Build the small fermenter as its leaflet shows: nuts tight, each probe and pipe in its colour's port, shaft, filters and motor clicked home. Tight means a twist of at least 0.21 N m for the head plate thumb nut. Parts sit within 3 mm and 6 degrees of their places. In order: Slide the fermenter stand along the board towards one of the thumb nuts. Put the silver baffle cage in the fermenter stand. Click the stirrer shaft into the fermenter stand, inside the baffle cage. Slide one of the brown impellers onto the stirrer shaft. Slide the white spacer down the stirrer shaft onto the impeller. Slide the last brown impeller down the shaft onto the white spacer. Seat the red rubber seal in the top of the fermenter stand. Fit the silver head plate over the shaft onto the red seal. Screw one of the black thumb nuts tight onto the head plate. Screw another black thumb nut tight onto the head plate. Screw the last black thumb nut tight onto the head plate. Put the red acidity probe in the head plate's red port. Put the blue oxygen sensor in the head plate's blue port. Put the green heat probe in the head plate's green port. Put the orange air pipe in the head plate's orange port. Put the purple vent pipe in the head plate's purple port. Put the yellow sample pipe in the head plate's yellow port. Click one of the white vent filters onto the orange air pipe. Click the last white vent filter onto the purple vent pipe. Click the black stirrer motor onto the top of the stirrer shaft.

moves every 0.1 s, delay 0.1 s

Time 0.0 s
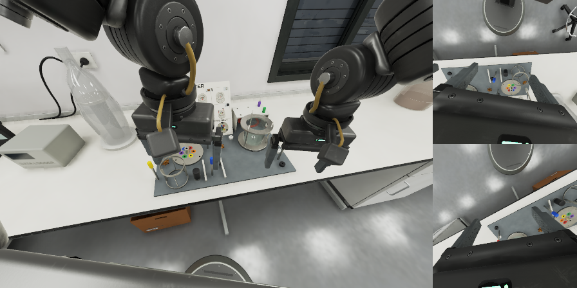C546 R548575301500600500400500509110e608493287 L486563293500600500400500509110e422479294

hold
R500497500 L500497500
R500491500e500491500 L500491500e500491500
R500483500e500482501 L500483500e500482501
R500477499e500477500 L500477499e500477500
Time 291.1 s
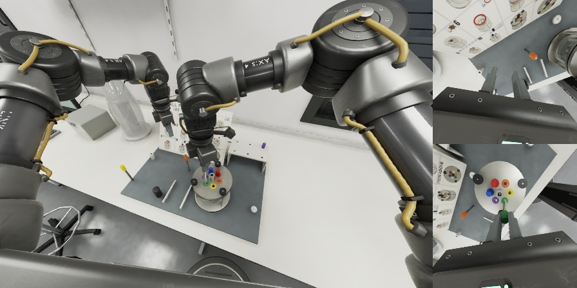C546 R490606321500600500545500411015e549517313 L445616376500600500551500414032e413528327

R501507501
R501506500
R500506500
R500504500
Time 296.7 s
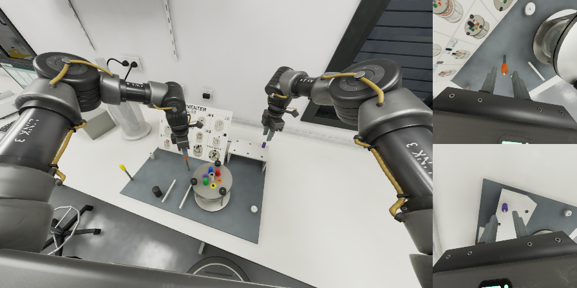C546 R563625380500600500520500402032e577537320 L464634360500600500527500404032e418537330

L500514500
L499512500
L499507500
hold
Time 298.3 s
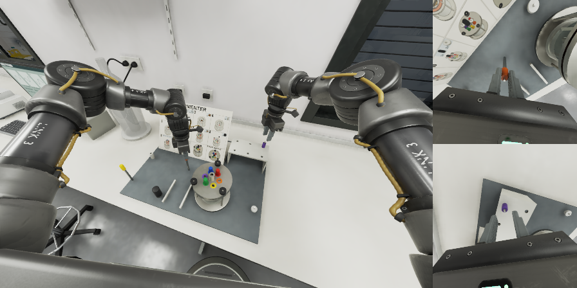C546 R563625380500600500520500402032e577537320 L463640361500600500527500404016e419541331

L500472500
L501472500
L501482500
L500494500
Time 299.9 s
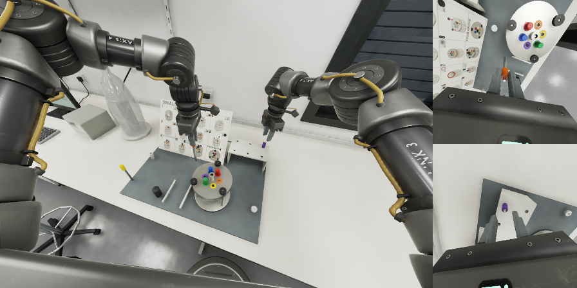C546 R563625380500600500520500402032e577537320 L480600347500600500480500402016e425513323

L522468477500518500500
L523471476500519500500
L526478473499519500500
L528487472499518500500
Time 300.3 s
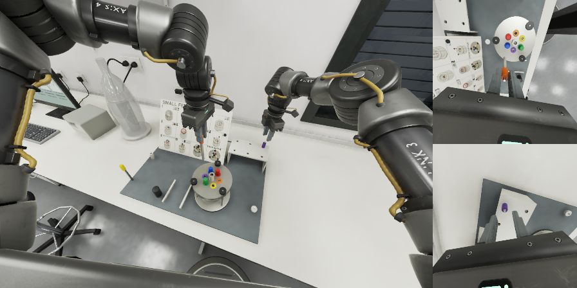C546 R563625380500600500520500402032e577537320 L488588338500600501457501410016e431503318

L532497471500518500500
L532508472500517500500e530498497
L524524481500512500500
L513536491500506500500
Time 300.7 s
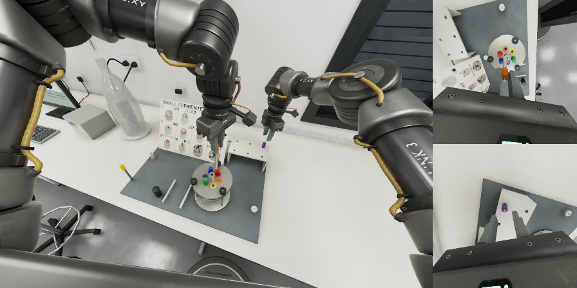C546 R563625380500600500520500402032e577537320 L501586326500600501434500425016e442500316

L504535497
L499526500
L498513500
L499504499
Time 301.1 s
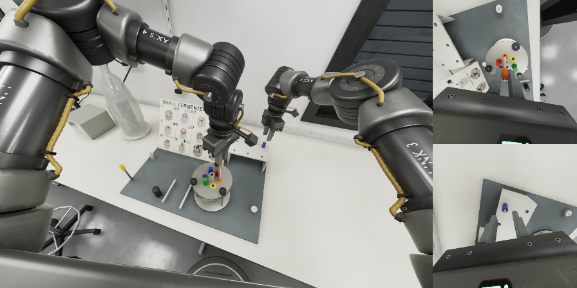C546 R563625380500600500520500402032e577537320 L505600324500600500431500428016e447507320

hold
hold
hold
hold
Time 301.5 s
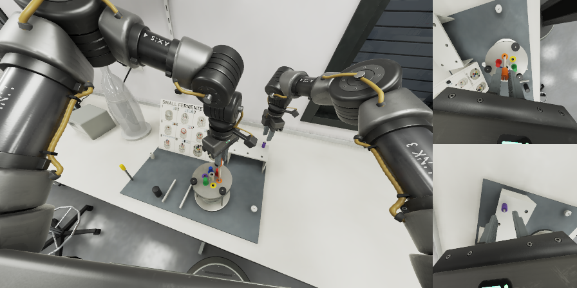C546 R563624380500600500520500402032e577537321 L505601324500600501431500428016e447508322

hold
hold
hold
hold
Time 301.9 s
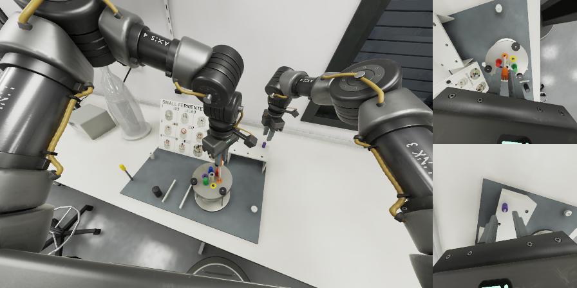C546 R563625380500600500520500402032e577537320 L505601324500600501431500428016e447508321

hold
L501500500
hold
hold
hold
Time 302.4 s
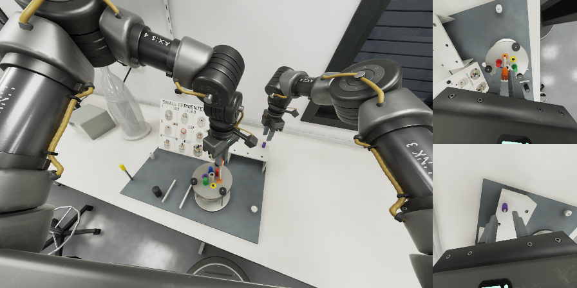C546 R563625380500600500520500402032e577537320 L505601324500600501431500428016e447508321

L499503499
L499506499
L500507500
L500507500
L500507500
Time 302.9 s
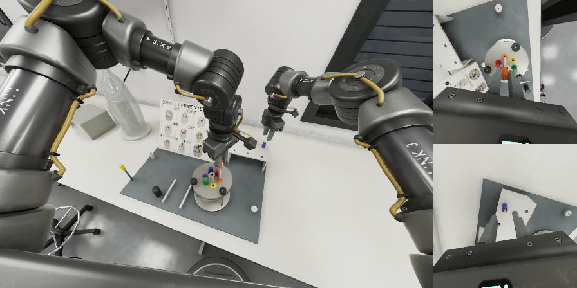C546 R563625380500600500520500402032e577537320 L505603324500600501431500428016e448510322

L500506499
hold
hold
hold
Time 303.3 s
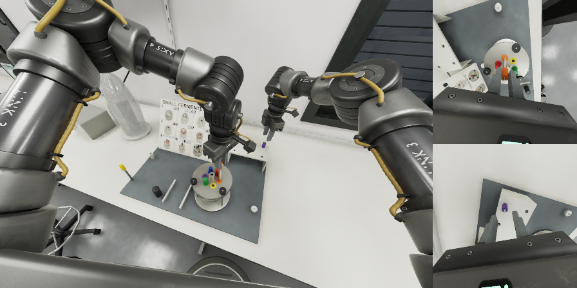C546 R563625380500600500520500402032e577537320 L505605323500600501431500428016e448511323

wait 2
R500508499 L499512500
R500516499 L499525500
R500518500e500520503 L500533500
R500516501 L501535500
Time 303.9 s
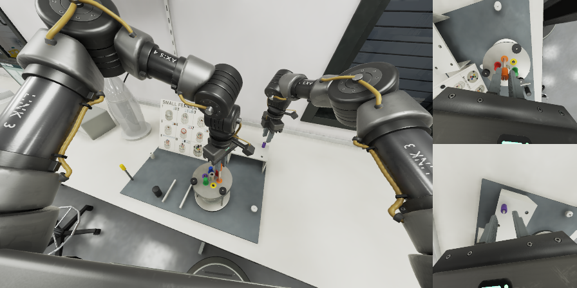C546 R563628380500600500520500402032e578540321 L505610324500600501431500428016e449515325

R501516500 L501537500
R500515499 L501535499
R500512499 L501524499
R500510500 L500513499
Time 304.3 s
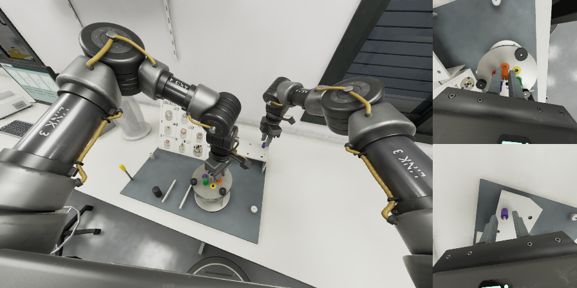C546 R563635380500600500520500402032e577546321 L505626323499600500431500428016e452526328

R500506500 L500506499
R500502500
hold
R500500500500500500468 L501501499500500500514
L501501499499500500507
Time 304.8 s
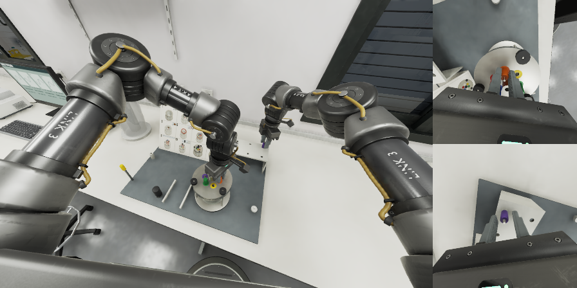C546 R563638380500600500520500402032e577549322 L505630324500600501431500428016e453529329

hold
hold
hold
hold
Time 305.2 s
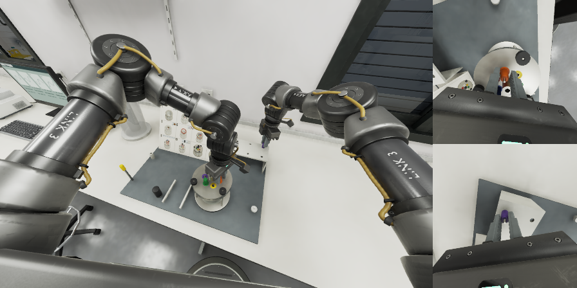C546 R563638380500600500520500402016e577549322 L505630323499600500431500428023e453529329

hold
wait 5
R500498500
R500488500
R500477501
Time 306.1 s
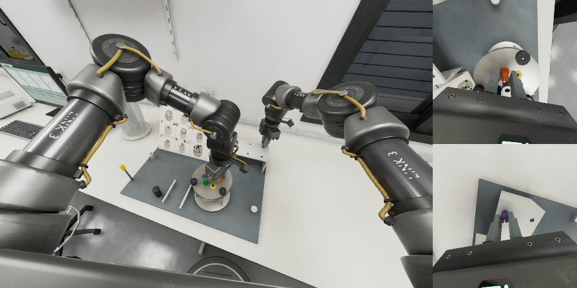C546 R563637380500600500520500402016e577548322 L505630323500600500431500428023e453529329

R499471500
R499472499
R500483499
R500493500
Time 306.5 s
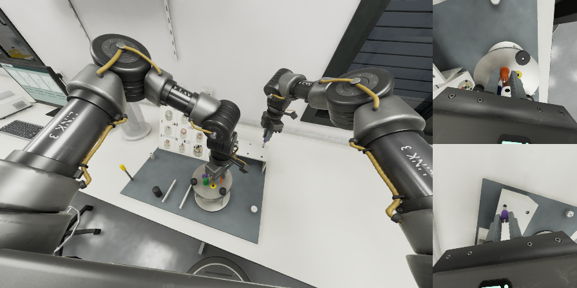C546 R562627380500600500520500402016e577542321 L505630323500600500431500428023e453529329

hold
hold
R492497495 L499489500
R482492488 L498477500e495479494
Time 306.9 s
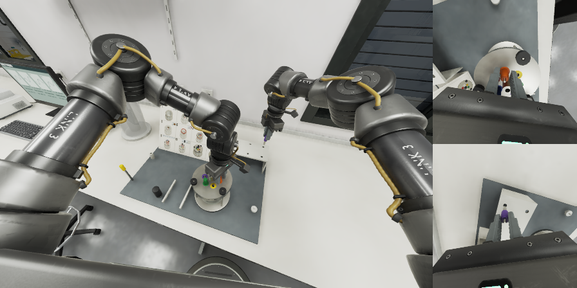C546 R562625380500600500520500402016e577540321 L505629323499600500431499428023e452529329

R471486479 L489471502501495500500
R462483473 L477472504500489500509
R458482471 L462481507500485500500
R456481470e491476496 L451491511500483500500
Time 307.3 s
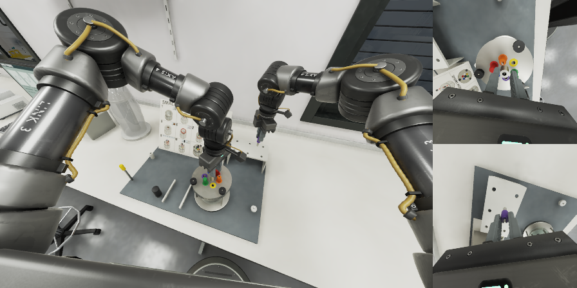C546 R549619371500600501520501402016e579535320 L498618325500600500439500421030e445520328

R456482471e487475495 L446498511500483500500
R457482472499500500500e483480496 L444500510500483500500
R457484472e478481496 L444500509500483500500
R457485471e476483496 L445499510500483500500
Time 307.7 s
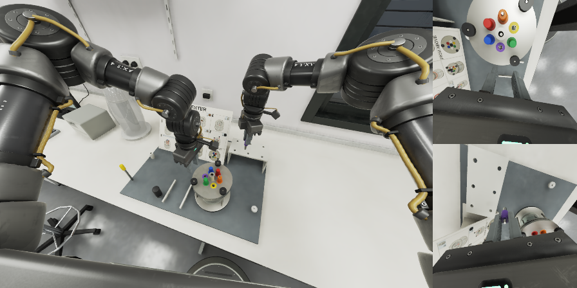C546 R531612358500600501520500402016e575526317 L476617329500600501460500408032e424519326

R456489469e476489497 L445498510500483500500
R456493469 L444498511500483500500
R456495470499500499500 L445499511499483501500
R456496471e467493495 L447500510499483501500
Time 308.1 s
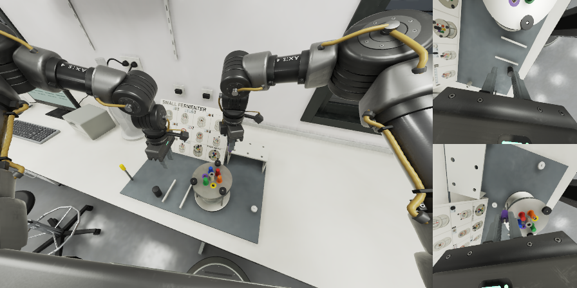C546 R515608347500600500520500402016e565520316 L454616333500600501482501402032e400521319

R456499471500500500500e464491493 L447500510500484500500
R456504470e465496493 L446501510501483500500
R464513475e471508498 L446503510501483501500
R474522482 L445507511500483501500
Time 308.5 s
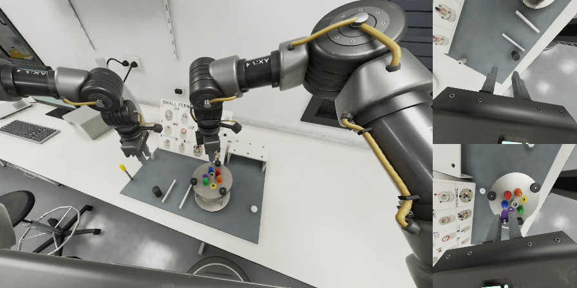C546 R496608334501600500520500402016e550518313 L431616337501600500507500400032e382524309

R487526492 L448512512500483500500e473511479
R497523499 L451516511500482500500e478513482
R500513500 L453518510500482501500
R501504499 L454520508500483501500
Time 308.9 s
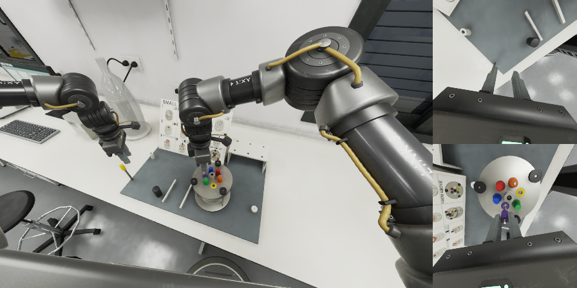C546 R489618329501600500520500402016e544525314 L406622341501600500535500406032e370529299

L463518506500487501500
L476514504501492500500
L489508503501496500500
hold
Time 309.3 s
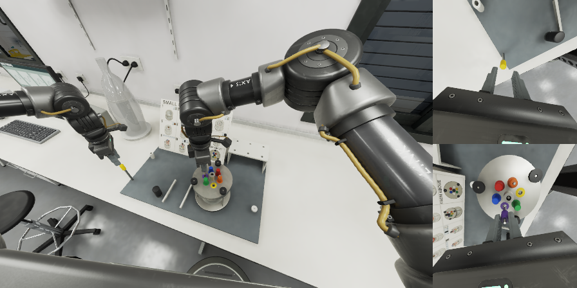C546 R489618329501600500520500402016e544526315 L392629344501600500551499414032e365535296

L501499500500500501500
R501500500
hold
L500500500
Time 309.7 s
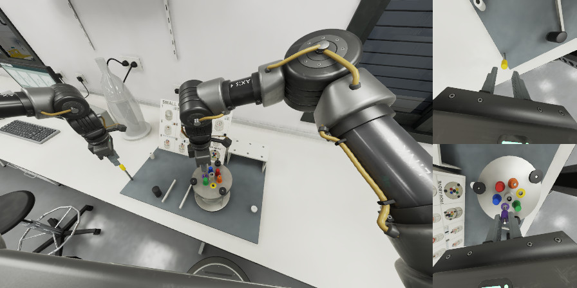C546 R489618329501600500520500402016e543526315 L392629344500600500551500414032e364536295

L500500501
hold
L501500501
hold
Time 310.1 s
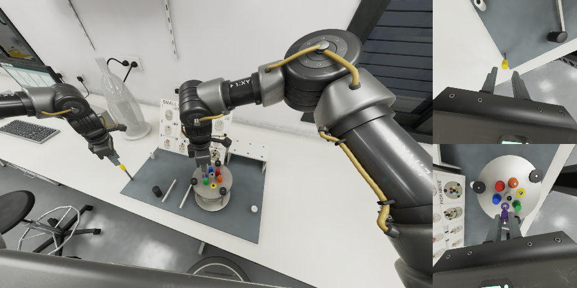C546 R489618329501600500520500402016e544526315 L392629344500600500551500414032e364536295

hold
hold
R500503500
R500507499
R501508499
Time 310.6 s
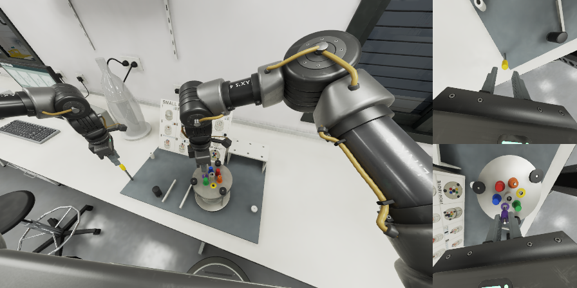C546 R489619329501600500520500402016e544526315 L392629344500600500551500414032e364536296

R501507500
R501506500
R500505500
hold
